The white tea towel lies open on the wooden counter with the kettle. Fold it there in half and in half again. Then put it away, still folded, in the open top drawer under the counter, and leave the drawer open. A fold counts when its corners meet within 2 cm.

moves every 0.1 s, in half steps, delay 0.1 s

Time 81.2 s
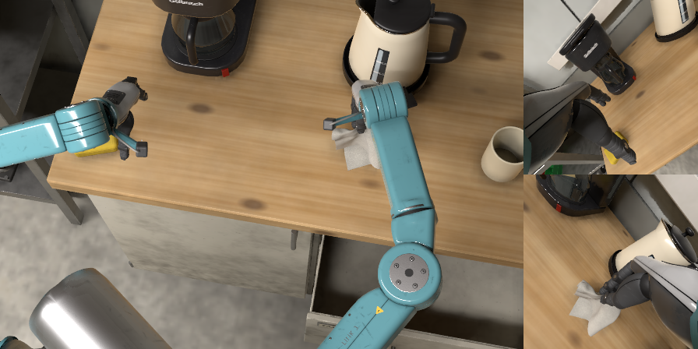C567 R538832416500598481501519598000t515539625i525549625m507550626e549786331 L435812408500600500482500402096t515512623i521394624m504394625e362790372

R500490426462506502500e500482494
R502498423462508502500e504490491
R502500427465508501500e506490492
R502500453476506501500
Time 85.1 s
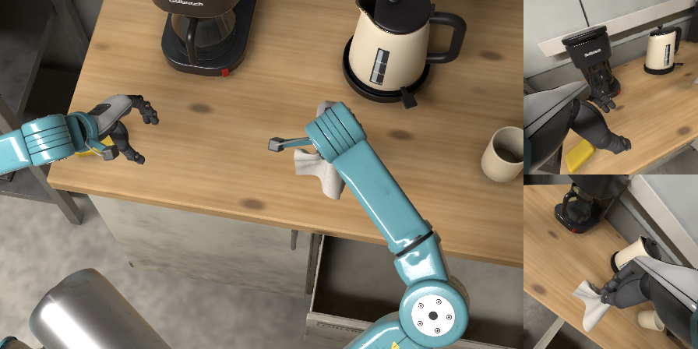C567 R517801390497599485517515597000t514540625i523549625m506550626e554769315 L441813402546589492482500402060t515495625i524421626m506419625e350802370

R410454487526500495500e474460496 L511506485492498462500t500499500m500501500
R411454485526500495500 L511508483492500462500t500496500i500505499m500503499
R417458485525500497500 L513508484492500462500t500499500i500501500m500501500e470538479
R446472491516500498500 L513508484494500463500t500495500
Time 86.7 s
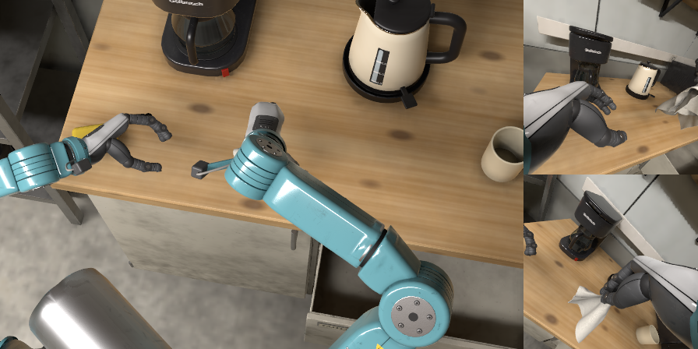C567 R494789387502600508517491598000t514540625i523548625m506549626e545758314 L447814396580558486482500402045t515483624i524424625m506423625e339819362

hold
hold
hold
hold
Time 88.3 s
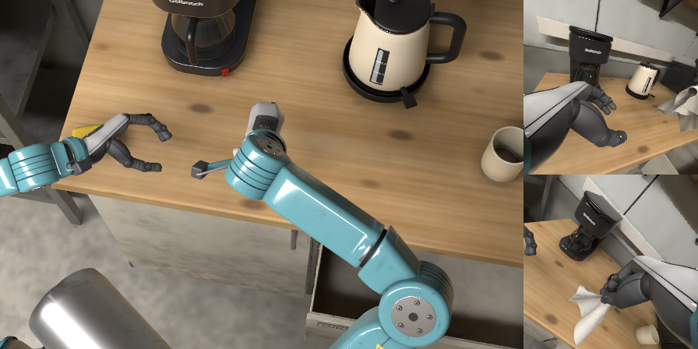C567 R494789387502600508517491598000t514540625i523548625m506549626e545758314 L447814396580558486482500402045t515483624i524424625m506423625e339819362

hold
hold
hold
hold
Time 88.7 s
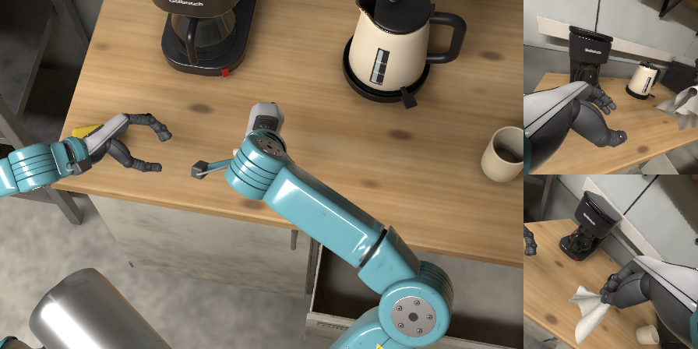C567 R494789387502600508517491598000t514540625i523548625m506549626e545758314 L447814396580558486482500402045t515483624i524424625m506423625e339819362

hold
hold
hold
hold
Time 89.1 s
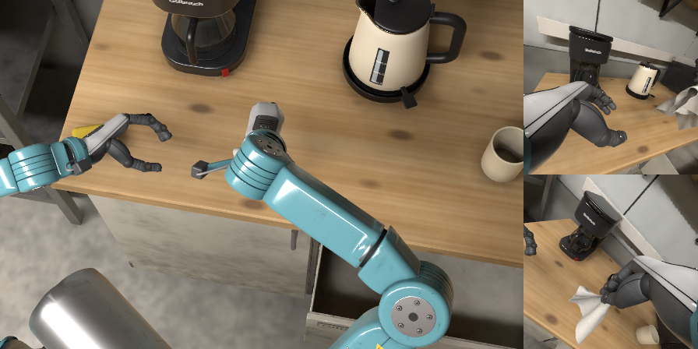C567 R494789387502600508517491598000t514540625i523548625m506549626e545758314 L447814396580558486482500402045t515483624i524424625m506423625e339819362

hold
hold
hold
hold
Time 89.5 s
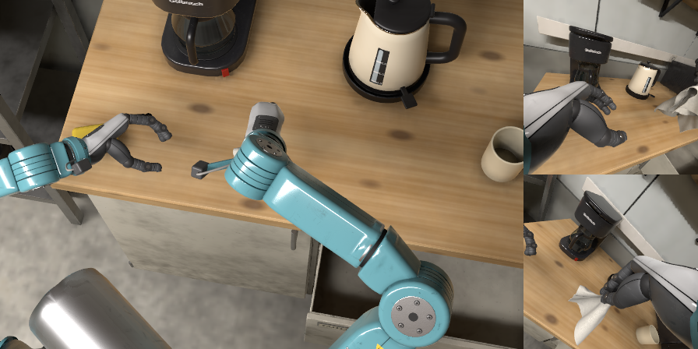C567 R494789387502600508517491598000t514540625i523548625m506549626e545758314 L447814396580558486482500402045t515483624i524424625m506423625e339819362

hold
R494490510500514500500 L510502498498496484500t500498500i500502500m500501500
R486480518500530500500 L518504494496494468500t500497499i500501500
R481476525500536500500 L520506493495492459500t500490499i499504500m500504500
R482476523501536498500 L520506493495492459500t500499500i499500500m500500501
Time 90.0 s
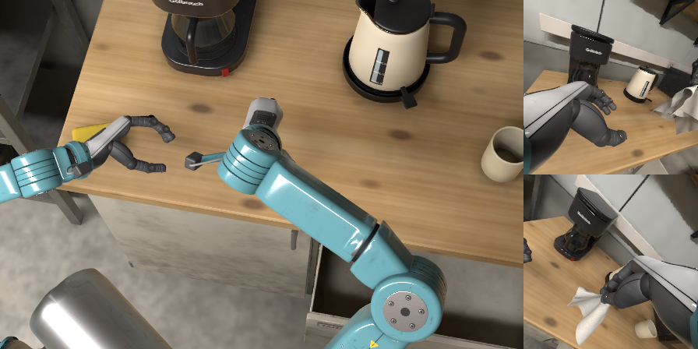C567 R493787389502600508527492596000t514540625i523549625m506549626e541755316 L449815396586549487485500401043t515482624i524425625m506423625e339823361

R485476522503536499500 L524506490494492461500t500493499i500504499m500504499
R484476524502536501500 L523506492496492462500t500504500i501499500m500501500
R483476525500536500500 L523508492497490460500
R484476524500536500500 L525510493495492459500i500498501m500499501
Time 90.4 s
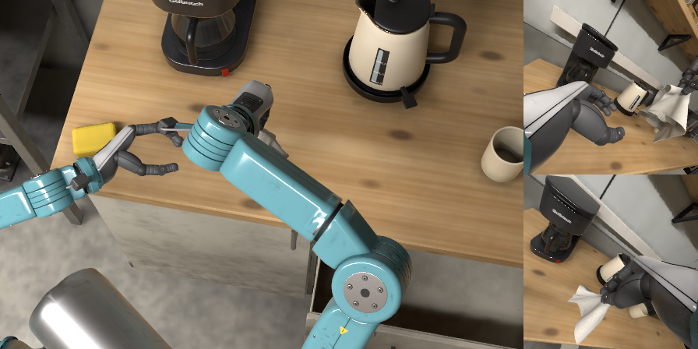C567 R489782394504600508551491586000t514540625i523549625m506549626e529750321 L454815394597522491490501400034t515476624i524428625m506427625e342837356

R484476524501536498500 L527510492497492460500
R484476524501536498500 L529510493499490461500
R484478524501536498500 L531512493499490461500
R485480522500534500500 L532516496499490461500
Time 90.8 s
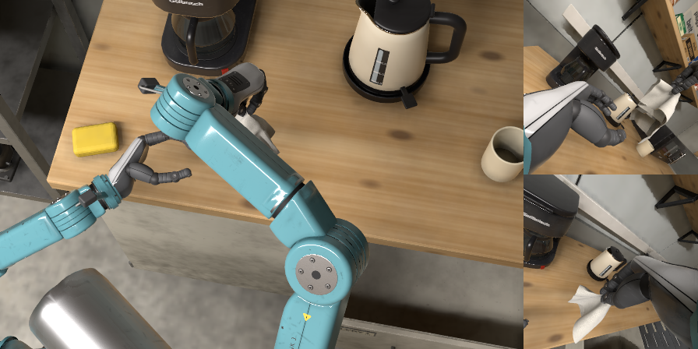C567 R486777399506600506572492569000t515540625i523549625m506549626e514748327 L459815393600493497497501400040t515481624i524425626m506426626e353857347

R490488513500520500500 L533516494501490461500
L533516494501490461500
R503498499 L534516492501490461500
R500498500503500499500 L533516494500490463500
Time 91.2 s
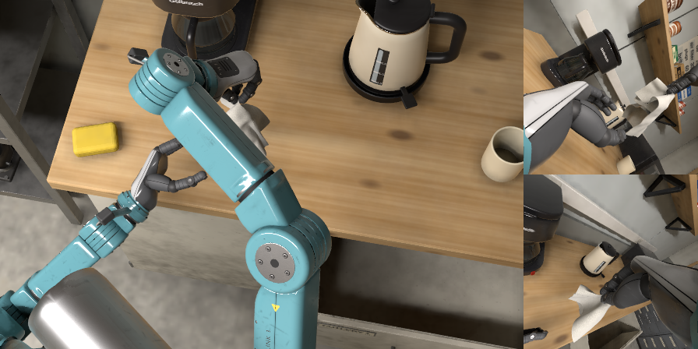C567 R484774402507600504582492557000t515540625i523549625m506549626e503750330 L466817392594466503504501400040t515481624i524425626m506426626e372873330

L520510498499492476500
hold
hold
hold
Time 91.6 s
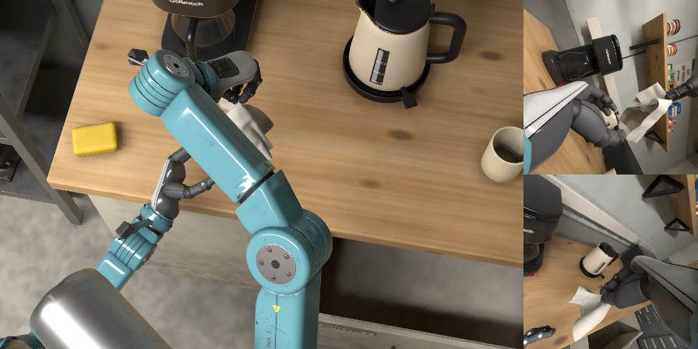C567 R484774402507600506581491557000t515540625i523549625m506549626e503749330 L470819391586450508509500400040t515481624i524425626m506426626e387877317

hold
L501500498
hold
hold
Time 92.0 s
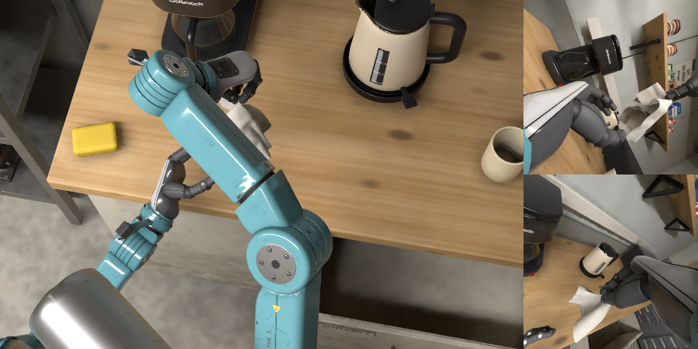C567 R484774402507600506581491557000t515540625i523549625m506549626e503749330 L470819391586450508509500400040t515481624i524425626m506426626e387877317

hold
hold
hold
hold
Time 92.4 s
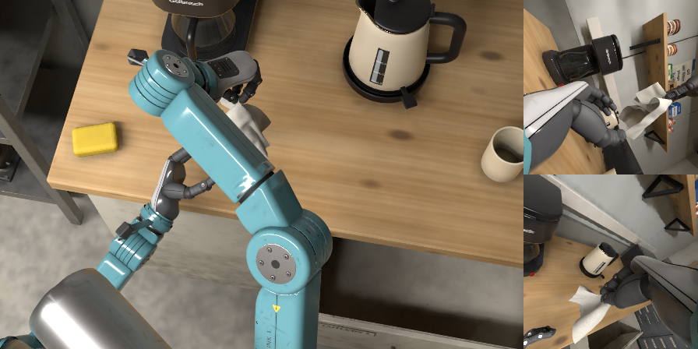C567 R484774402507600506581491557000t515540625i523549625m506549626e503749330 L470819391586450508509500400040t515481624i524425626m506426626e387877317

hold
hold
hold
hold
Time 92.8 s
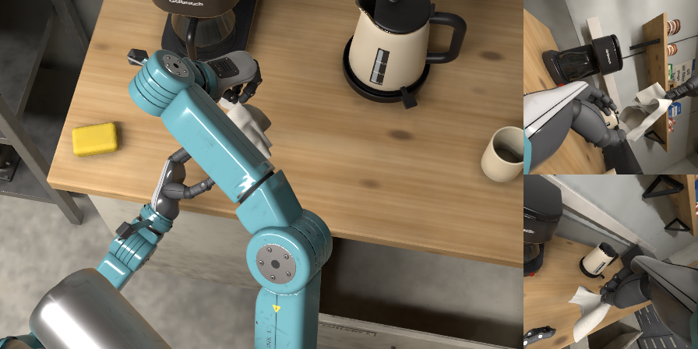C567 R484774402507600506581491557000t515540625i523549625m506549626e503749330 L470819391586450508509500400040t515481624i524425626m506426626e387877317

hold
hold
hold
hold
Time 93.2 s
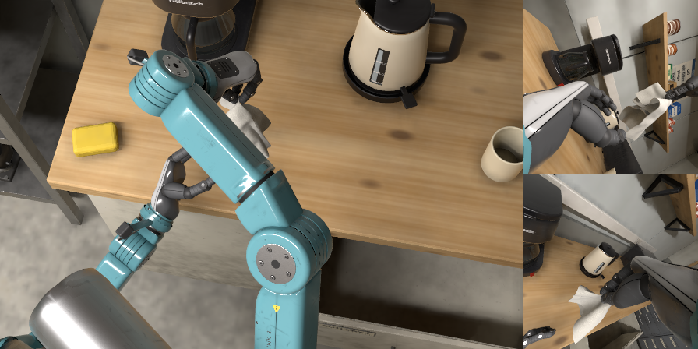C567 R484774402507600506581491557000t515540625i523549625m506549626e503749330 L470819391586450508509500400040t515481624i524425626m506426626e387877317

hold
hold
hold
hold
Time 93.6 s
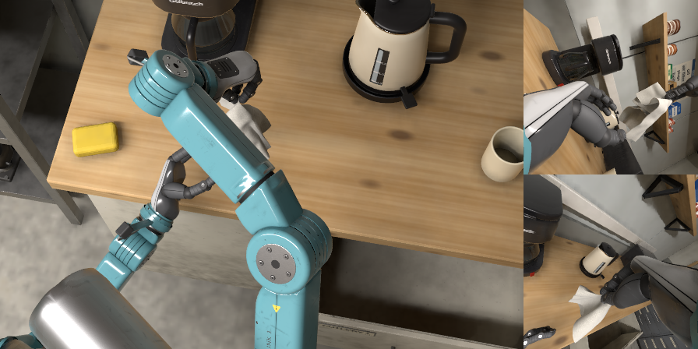C567 R484774402507600506581491557000t515540625i523549625m506549626e503749330 L470819391586450508509500400040t515481624i524425626m506426626e387877317

hold
hold
hold
hold
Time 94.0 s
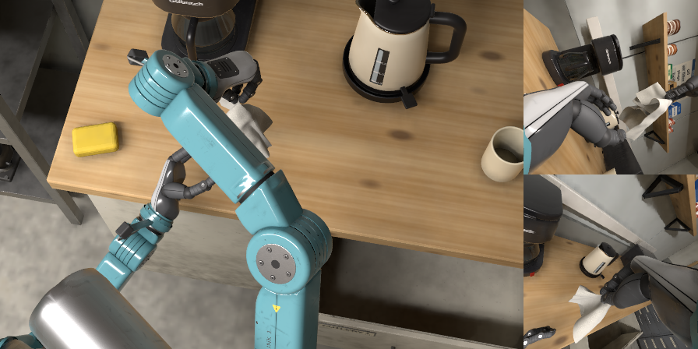C567 R484774402507600506581491557000t515540625i523549625m506549626e503749330 L470819391586450508509500400040t515481624i524425626m506426626e387877317

hold
hold
hold
L513494501501502498500t500496501i500505500m500506500
L528488501501504498500
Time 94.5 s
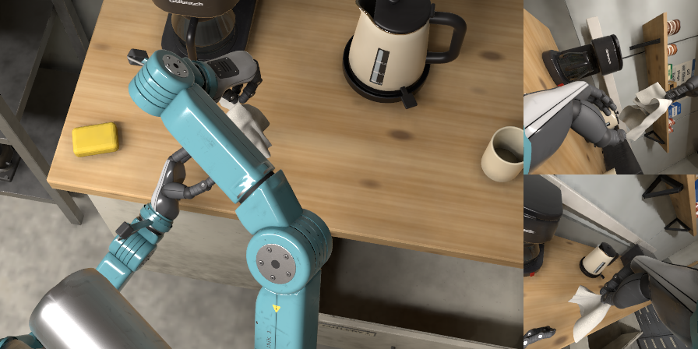C567 R484774402507600506581491557000t515540625i523549625m506549626e503749330 L470819391586450508509500400040t515481624i524425626m506426626e387877317

L537484500501504498500t500496501i500506500m500506500e522492520
L535484499499504497500t500499500i500501500m500501500e522492520
L532484500499504497500t500493499i500504500m500504499e523490518
L532484500501504498500t500497500i500501500m500501500e524490516
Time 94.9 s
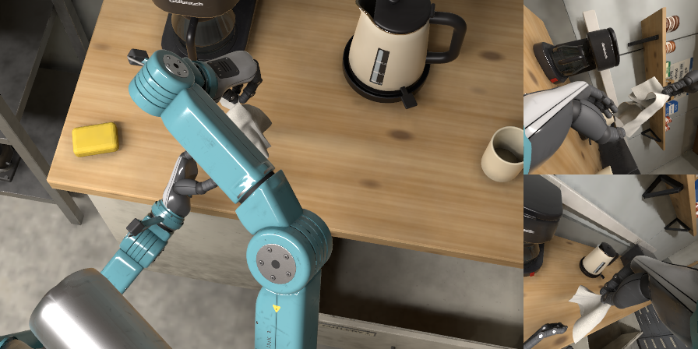C567 R484774402507600506581491557000t515540625i523549625m506549626e503749330 L476816391586449505506500400030t515477625i524431626m506432626e392876321

L534486501501504498500t500494499i500503499m500503499e524490516
L532486500t500501500i500499500m500499500e523490514
L522490500i500499500e516494509
L507496499e505498504
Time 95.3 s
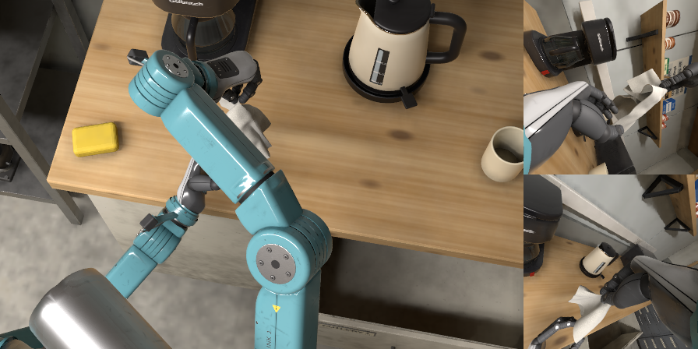C567 R484774402507600506581491557000t515540625i523549625m506549626e503749330 L483813391585447503504500400023t516472624i524434625m506434625e397873324

hold
R500500500
hold
hold
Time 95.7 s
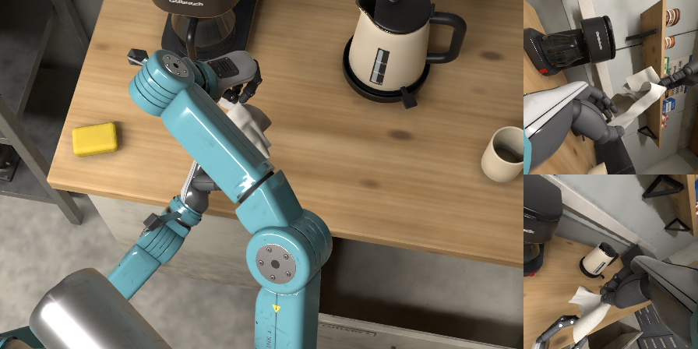C567 R484774402507600506581491557000t515540625i523549625m506549626e503749330 L484812391585447503504500400026t515474624i524432625m506433625e398873324

hold
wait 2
Rt503528488i496488495m499487493 Lt500495500i500504500m500504500
Rt504528487i496487494m499486492 Li500505500
Rt504529487 Lt500495500i500505500m500505500
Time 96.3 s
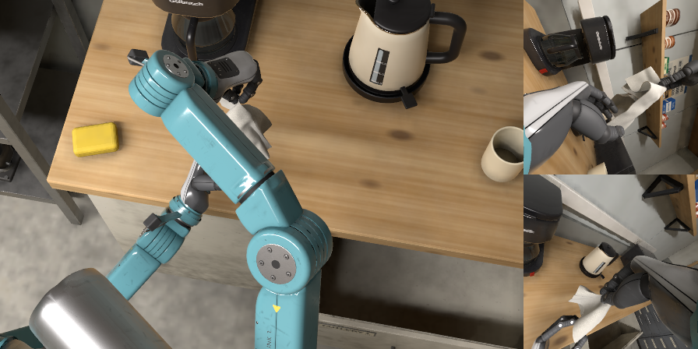C567 R484774402507600506581491557000t514540625i523549625m506549626e504749330 L484812391585447503504500400025t515473624i524433625m506434625e397873324

Lt500496500i500505500m500505500
Lt500496500i500505500m500505500
Lt500496500i500505500m500505500
Lt499496500i500505500m500505500
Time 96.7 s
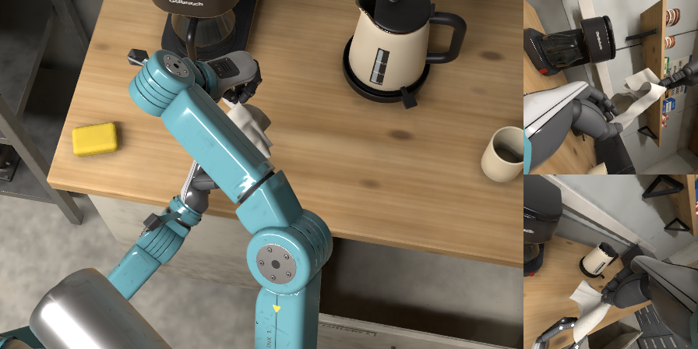C567 R484774402507600506581491557000t514540625i520550626m506549626e504749330 L484812391585447503504500400012t516467624i524440625m506440625e397873324

Lt499496500i500505500m500505500
Lt500495500i500506500m500505500
Lt500495500i500505500m500505500
R503500499501498503500 L497496501500502504500t500495500i500505499m500505500
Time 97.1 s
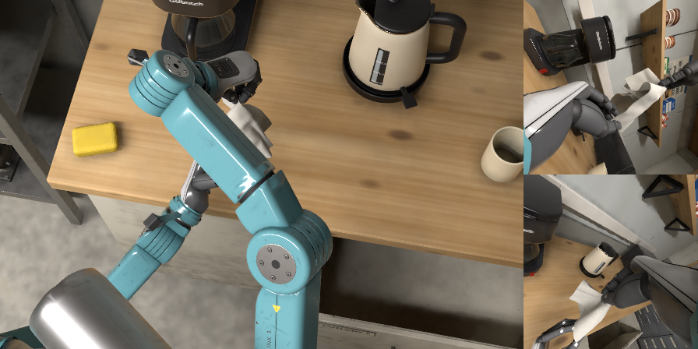C567 R484774402507600506581491557000t514540625i520550626m506549626e504749330 L484812391585447503504500400001t515462624i524446626m506446625e397873324

R510500496504490506500 L488484504502502520500t500494500i500506499m500505500
R518502494509482510500 L478474506503502534500t500493499m500505499e408462607
R520502493512480513500 L476470505504504538500i499502499m500504498e398440620
R520502493512480513500 L476472505503504540500t501483494i497507498m499509495
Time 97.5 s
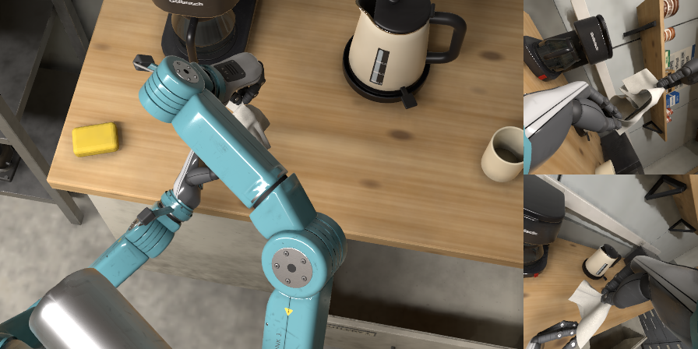C567 R485774402503600509578492562000t514540625i520550626m506549626e510749328 L482810392591459502503502400000t515461626i525451625m507449627e388870336

R520502493512480513500 L476472505505504541500t503473488i496511495m498513492
R518502492510480513500 L476470505505504541500t503470486i495513494m498515491
R518502492510480513500 L478470506505504541500
R520502493512478513500e561514473 L481468505505504541500
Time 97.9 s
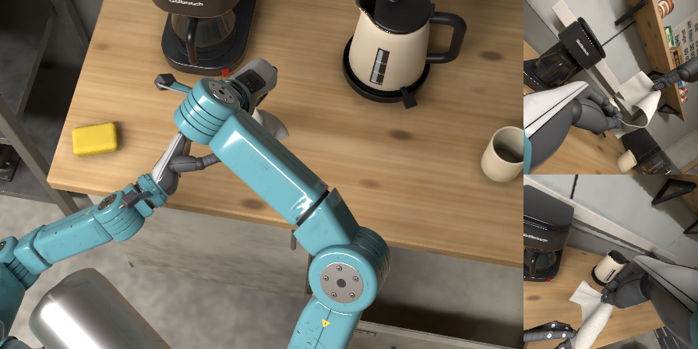C567 R489775400492598517569493572000t514540625i520550626m506549626e525750323 L477805393599486499499504400000t516459625i524451625m508449626e371853357

R519504495512478513500e559516472 L481468505505504541500i498514494
R519504495510480513500 L483466504503504540500
R518504494510480513500 L485466505503502540500
R518506494511480515500 L487466505505502541500i494511495
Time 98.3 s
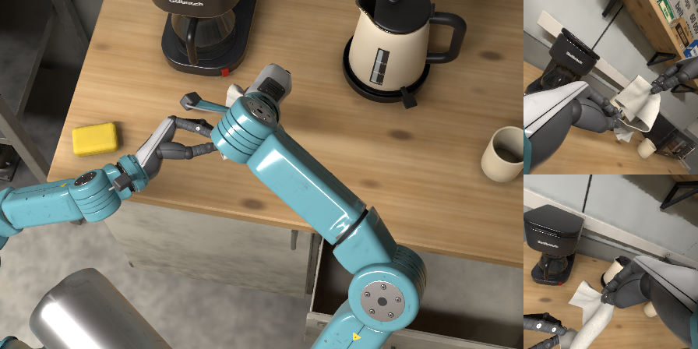C567 R493775399480595523558493581000t514540625i520550626m506549626e537753318 L473799394599515496495506400000t517459625i526452625m506450626e362831368

R519510495509480515500 L489464506507502540500i493511495e493396521
R518512494508480516500 L490458504507502540500
R515512495508480516500 L491456505509500541500
R517514496508482518500 L495456502509500541500i496514494
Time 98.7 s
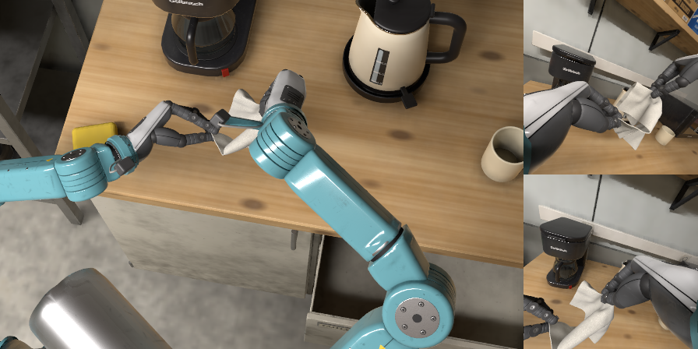C567 R496777398467591526546492588000t514540625i520550626m506549626e548760313 L471793395590542497492509401000t516458625i524450625m506451625e361810373

R517514496508482518500 L497456503510500539500m499513493
R514516497506482518500 L498454504510500539500
R512518496506482518500 L500454504510500539500i493511495
R512520496507482520500 L500456504510500539500
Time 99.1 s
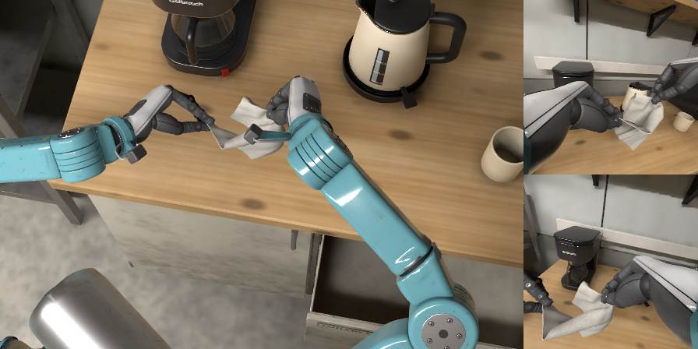C567 R498779398452584525535492593000t514540625i520551626m506549626e556768310 L469785396575566500489513401000t518459625i527452625m506452625e366793374

R512520496507482520500 L498456504510498539500
R512522498506482518500 L498456504510498539500i495513494
R512522498506480518500 L500456504510500539500
R510518498505484515500 L501464503508500534500
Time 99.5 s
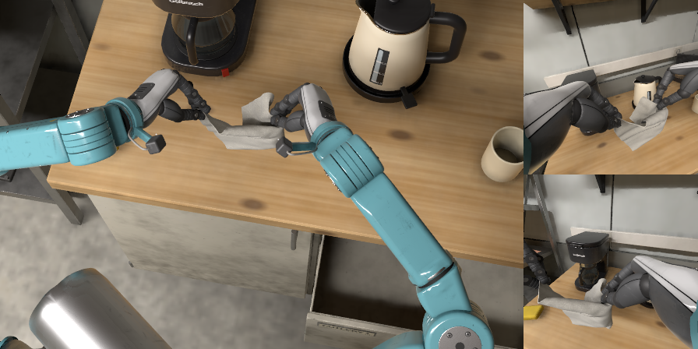C567 R500783397438576522524492597000t515541625i520551626m506549626e562777306 L468776397553584506485516402000t517458625i525451625m506452625e375778371

R507510499502492510500 L502480501505500519500i493512495
hold
L497500501
Li494514494
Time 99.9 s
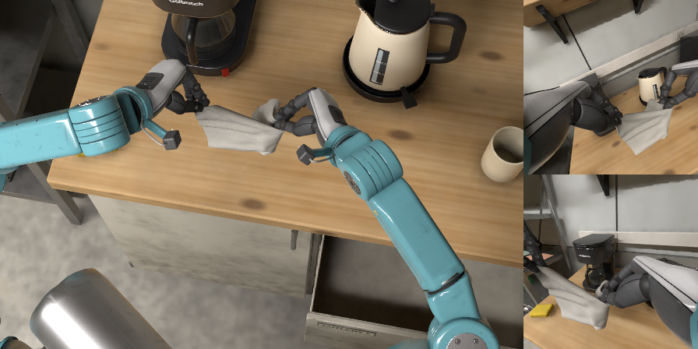C567 R501785396431570518518491598000t515541625i520551626m506549626e565782305 L468772397539592509482517403000t518457625i526450626m505457623e381770368

hold
hold
Li492512495
hold
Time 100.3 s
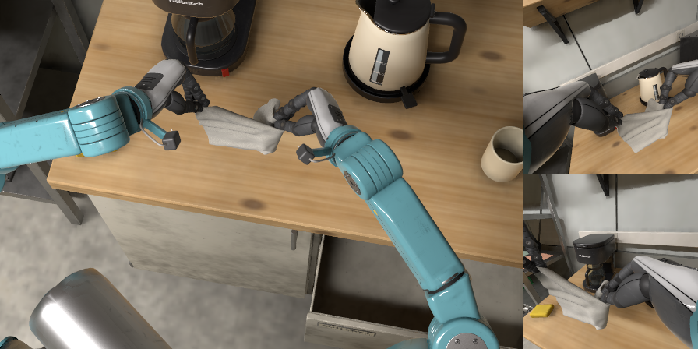C567 R501785396432570518518491598000t515541625i520551626m506549626e565782305 L468772397540591509482517403000t519457625i527451625m505458622e381770368

Li494514494
hold
hold
Li492513494
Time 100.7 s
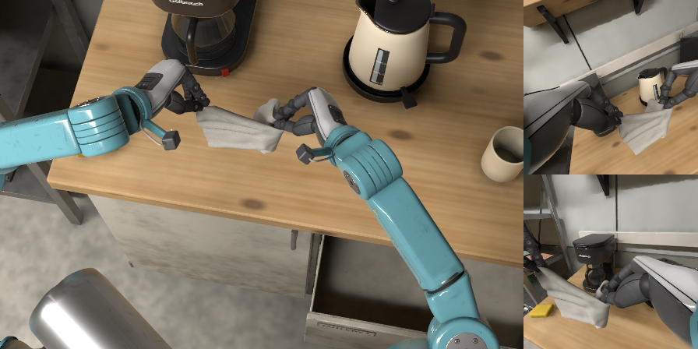C567 R501785396432571518518491598000t515541625i520551626m506549626e565782305 L468772397540591509482517403000t519456624i528450626m505459621e381770368

hold
Li492514494m500503498
Lt500475488
hold
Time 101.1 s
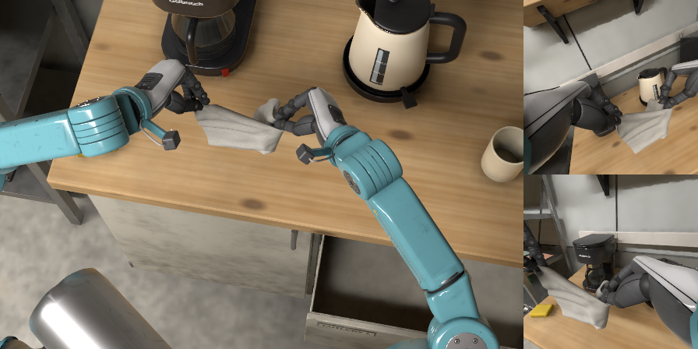C567 R501785396432571518518491598000t515541625i520551626m506549626e565782305 L468772397540591509482517403000t518455624i527448626m505461620e381770368

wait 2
Rt503524489i500486494m499489493
Rt502509495i502497498m500502497
Rt500490499i503513500m501515499
Rt500484500i502518500m501516500
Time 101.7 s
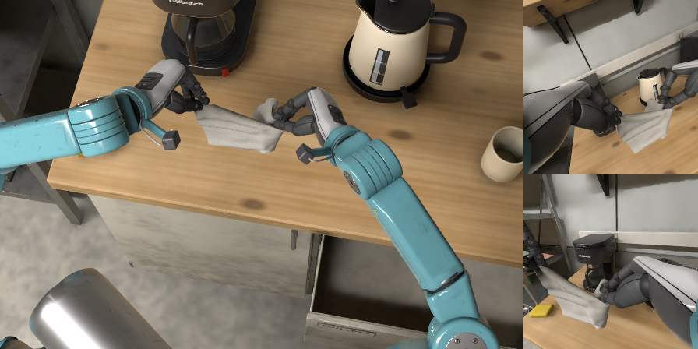C567 R501785396432571518518491598000t516541624i522551626m505550625e565782305 L468772397540591509482517403000t518455624i527448626m505461620e381770368

Rt500481501i501518499m501518501
Rt500490501i500509500m500509501
Ri500502500m500504500
hold
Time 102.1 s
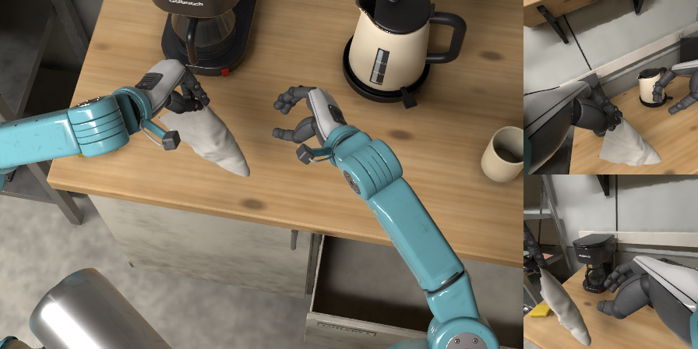C567 R501785396432571518518491598031t515524624i524570625m507569625e565782305 L468772397540591509482517403000t518455624i527448626m505461620e381770368

R508490497t500497500i500503500m500503500
R525474493t500496500i500505500m500505500
R539472488500500504500
R546490482502498510500
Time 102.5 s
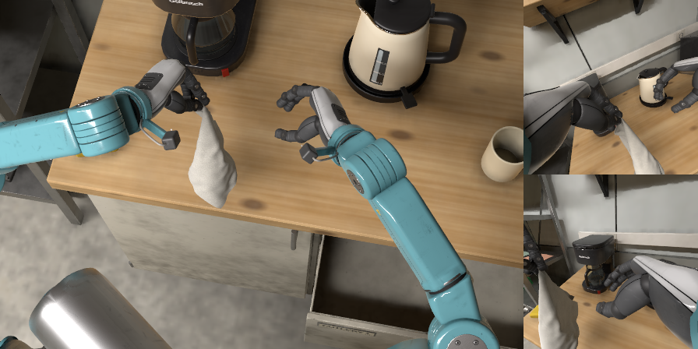C567 R503783396432570519518491598036t515522625i524572625m507572625e565782304 L467772397540591509482517403000t518455624i527448626m505461620e381770368

R544522477505498519500
R536558476505496530500
R524578478505496535500
R508582482506496537500
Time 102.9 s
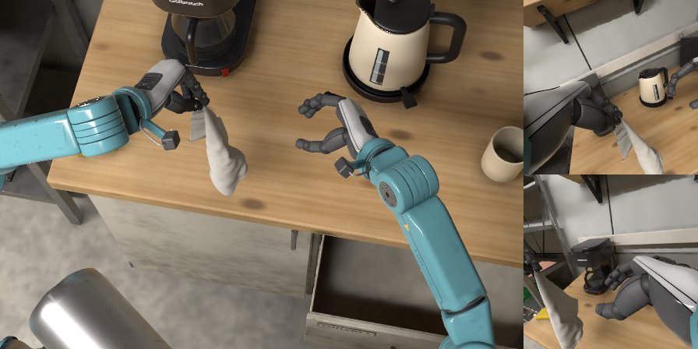C567 R512786392423560519517491598040t515520625i524574625m507575625e570790296 L467772397540591509482517403000t518455624i527448626m505461620e381771368

R491578485506496537500
R478574491506496537500
R474566496505496535500
R475556498505498530500
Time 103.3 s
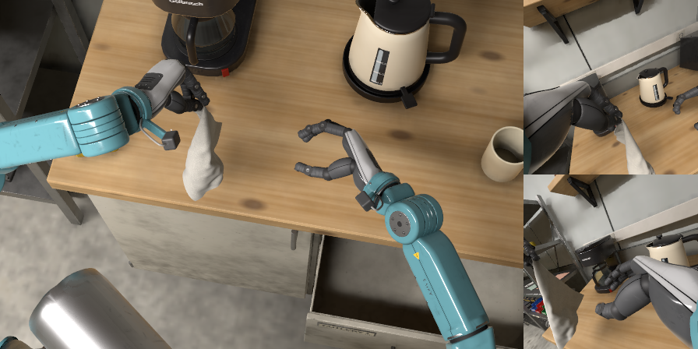C567 R510802388409537519517491598040t515520625i524574625m507575625e573801288 L468772397540591509482517403000t518455624i527448626m505461620e381770368

R477548499505498524500
R481538499503498519500
R489520500
R496506500
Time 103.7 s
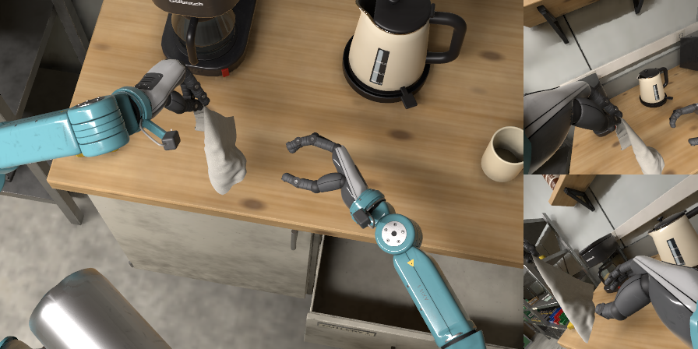C567 R505811388404519519517491598040t515520625i524574625m507575625e573809288 L468772397540591509482517403000t518455624i527448626m505461620e381770368

hold
hold
hold
hold
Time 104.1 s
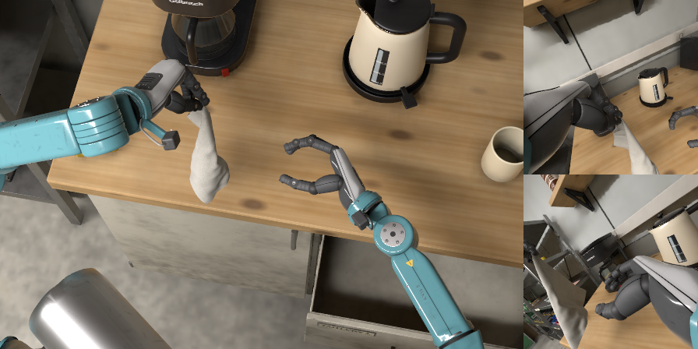C567 R505812388403518519517491598040t515520625i524574625m507575625e572809288 L467772397540591509482517403000t518455624i527448626m505461620e381770368

hold
hold
hold
hold
